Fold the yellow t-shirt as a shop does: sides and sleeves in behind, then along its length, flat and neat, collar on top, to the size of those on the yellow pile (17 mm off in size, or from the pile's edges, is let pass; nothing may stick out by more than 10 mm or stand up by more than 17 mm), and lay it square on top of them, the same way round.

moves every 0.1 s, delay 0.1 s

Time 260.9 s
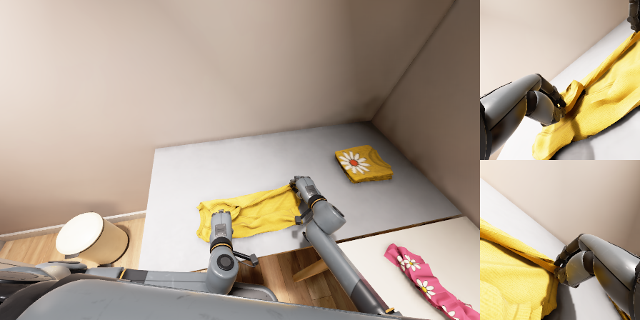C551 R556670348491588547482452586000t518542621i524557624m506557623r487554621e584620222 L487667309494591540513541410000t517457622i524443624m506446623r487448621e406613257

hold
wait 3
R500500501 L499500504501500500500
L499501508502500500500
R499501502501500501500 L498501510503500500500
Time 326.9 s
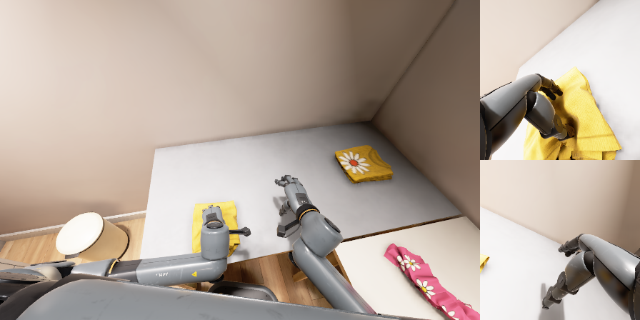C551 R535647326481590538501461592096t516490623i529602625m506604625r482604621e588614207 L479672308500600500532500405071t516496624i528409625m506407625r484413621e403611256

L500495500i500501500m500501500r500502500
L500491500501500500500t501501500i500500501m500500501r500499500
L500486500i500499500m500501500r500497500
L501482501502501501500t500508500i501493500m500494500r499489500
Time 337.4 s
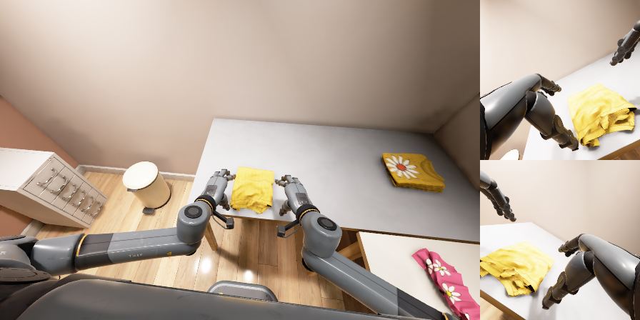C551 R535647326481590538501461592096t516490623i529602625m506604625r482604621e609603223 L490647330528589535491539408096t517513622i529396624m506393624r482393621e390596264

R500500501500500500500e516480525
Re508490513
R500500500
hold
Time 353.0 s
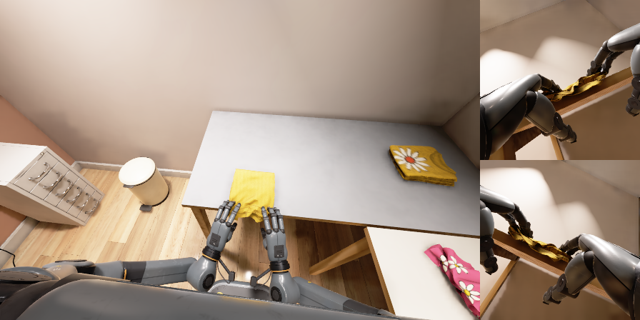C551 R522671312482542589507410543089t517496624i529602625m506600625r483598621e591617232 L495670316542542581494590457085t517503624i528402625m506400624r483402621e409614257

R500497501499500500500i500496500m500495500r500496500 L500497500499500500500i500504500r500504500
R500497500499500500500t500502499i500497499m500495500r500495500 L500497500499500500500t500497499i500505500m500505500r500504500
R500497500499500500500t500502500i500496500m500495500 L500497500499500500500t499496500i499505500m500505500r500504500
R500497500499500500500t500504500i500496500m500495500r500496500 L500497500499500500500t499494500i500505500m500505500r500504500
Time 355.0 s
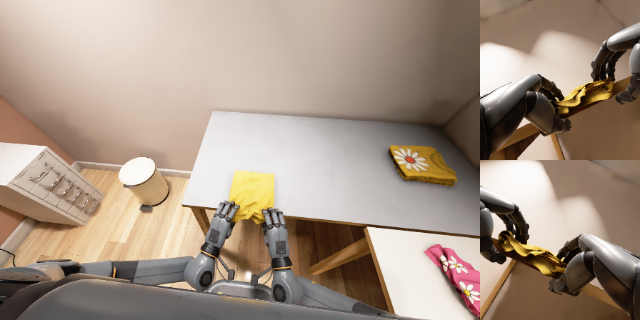C551 R522665313481549585507414550041t517517624i526575625m506575625r485575621e596614229 L495665316542548577493586450041t517482623i526425625m506423625r485425621e403611257

R500497501t500504500i500496500 L500497500499500500500t500496500
R500497500499500500500t500504500i500495500m500495500r500495500 L500497500499500500500t500497500i500504500m500505500r500504500
R500497500499500500500t500504500 L500498500499500500500t500497500i500504500m500506500
R500497500499500500500t500505500i500495500m500495500r500496500 L500498500498500500500t500497500i500505500m500506500r500504500
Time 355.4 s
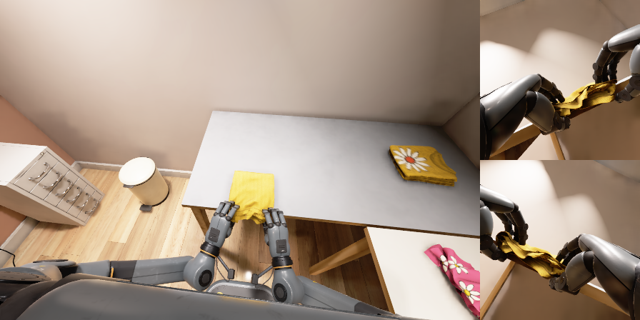C551 R522664313481550585507415552032t517522624i526570625m506570625r485569621e597613229 L495664316542550576493585448032t517477623i526430625m506427625r485430621e402610257

R500497501499500500500t500505500 L501497501t500497500m500505500
R500498501498500500500t500505500i500495500m500495500r500496500 L500497501499500500500t500497500i500505500m500506499r500505500
R500498500t500505500 L500498501t500497500m500506499
R500497500499500501500t500503499i500497499m500498499r501494500 L500498500499500501500t500497500i500505500m500506499r500505500
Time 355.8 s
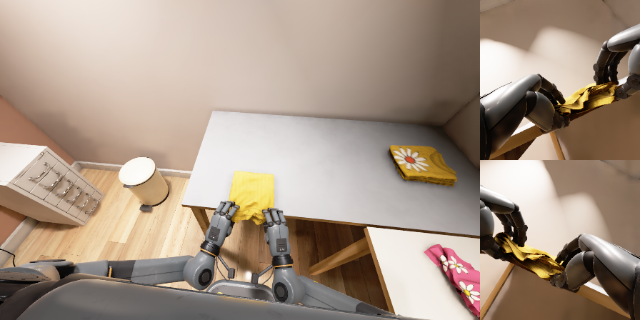C551 R522663313481552584507416553021t517527624i525565625m506565625r486565621e598613228 L495663316542551575493584447024t517474623i525435625m506433625r486435621e401610257

R500497501t500509497i499494498m500496498r501493500 L500497500t500496500m500505500
R500498501499500500500t501514495i499491497m500495498 L500497500499500500500t500496500i500505500m500505500r500504500
R500498500t501514496i499492498m500495499r500496500 Lt500496500m500505500
L500499500499500500500t500496500
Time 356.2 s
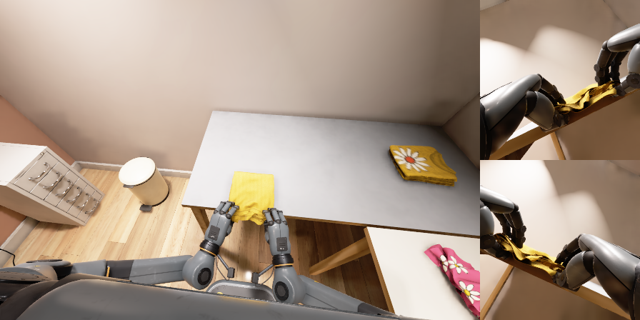C551 R522662313481553583508417555008t517535621i525559623m506561623r486558621e598612228 L495661316541552575492584446015t517470623i525440625m506438625r486440621e400609256

Rt501507498 Lt500496500
R500500500t501507498i499493498m500497499r500499500 Lt500498499i500503499r500503500
Rt501508498 Lt501492498i499507498m500505498r501507500
Rm500497499r500499500 Lt501487496i499510497m500507498
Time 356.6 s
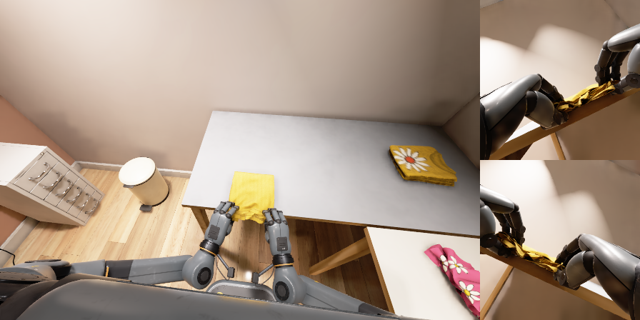C551 R522661313481553583508417555004t517538621i525559624m506559624r487556621e599612228 L495661316541553574492583445009t517467623i525442625m506440625r486442621e400609256

Ri499492498m500497499r500498500 Lt501486496i499510497
Rt501509497m500496499 Lt501487496m500506498
Lm500506497r500502499
Rm500496499 Lt501487495i499510496m500507497r500503499
Ri499491497r500499500
Rt501510497 Li499511496
hold
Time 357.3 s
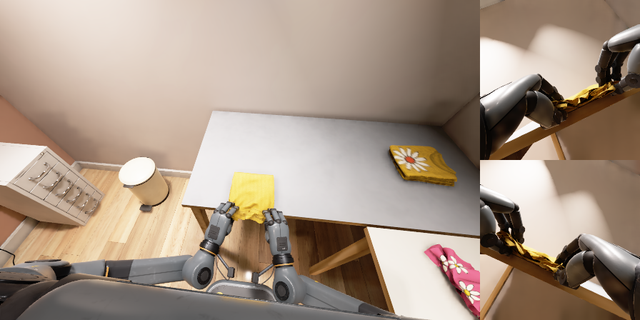C551 R522661313481553583508417555004t517538622i525559624m506558624r487553621e599612228 L495661317541553574492583445004t517464622i524444625m506442625r487449621e400609256

Rm500496498
Rr500499500
hold
R500500499
R500500498 L500501498
R499500496 L500501496
R499501496 L500501495
R500501496 L499502495
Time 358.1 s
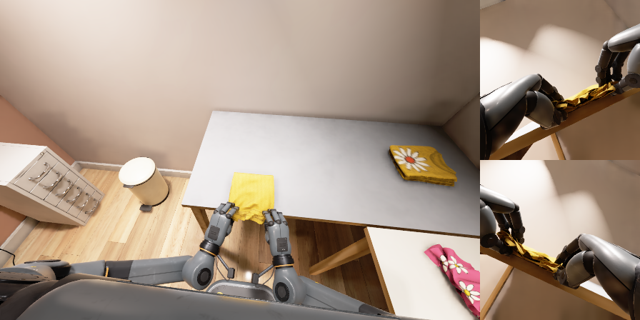C551 R522661312481553583508417555004t517538622i525559624m506558624r487553621e599612228 L495661316541553574492583445004t517464622i524444625m506442625r487449621e400609256

R500500496 L499502495
R500500496t501509497i499492497m500496499r500501500 L499502496
Rt501503499i500496499m500499500r500504500
Rt500496501i500501500m500503500r499508500
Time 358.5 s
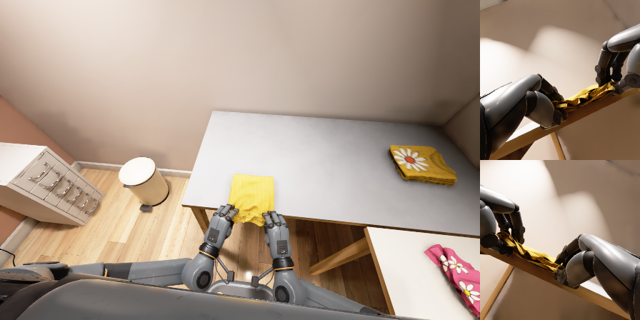C551 R522661311481553583508417555004t517538622i525559624m506558624r487553621e599612227 L495661314541553574492583445004t517464622i524444625m506442625r487449621e400609255

Rt500494501i500503500m500504500r499508500 L500501500
Rt500494501i500503500
Rt500495501i500503500
Rt500495500i500504500m500504500r500504500
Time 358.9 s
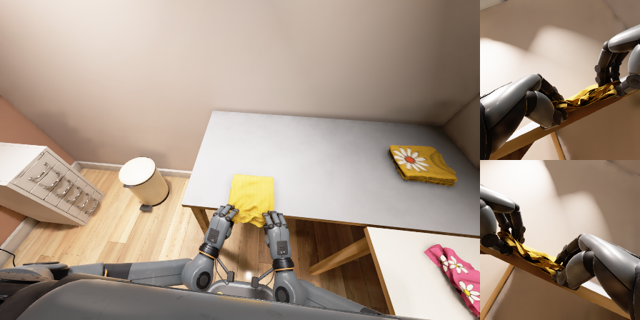C551 R522661310481553583508417555012t517533623i525561625m506562624r486561621e599612227 L495661314541553574492583445004t517464622i524444625m506442625r487449621e400609255

Rt500497500m500503500
hold
hold
Rt500497500i500503500m500503500r500504500
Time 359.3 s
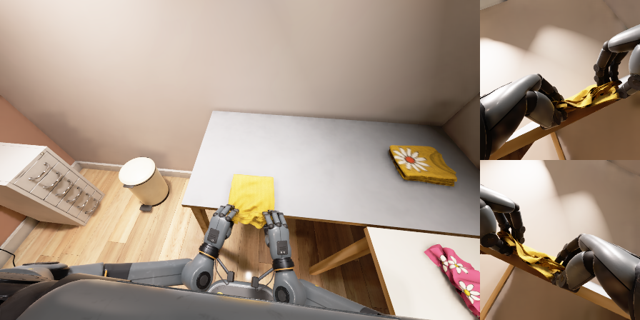C551 R522661311481553583508417555020t517528623i525565625m506565624r486565621e599612227 L495661314541553574492583445004t517464622i524444625m506442625r487449621e400609255

hold
hold
hold
Rt500496500i500504500m500504500r500503500
hold
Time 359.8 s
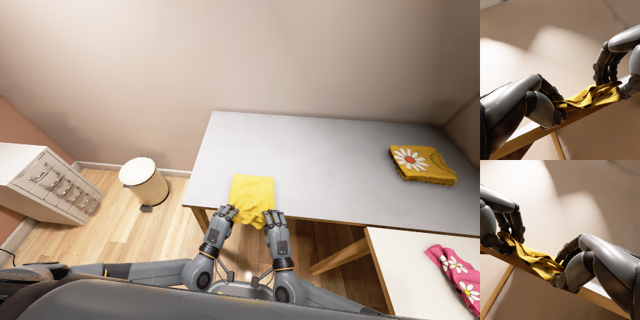C551 R522661311481553583508417555025t517526623i525568625m506568624r486568621e599612227 L495661314541553574492583445004t517464622i524444625m506442625r487449621e400609255

Rt500497500
Ri500501500
Rt500497500i500503500m500503500r500503500
R500500501r500503500
hold
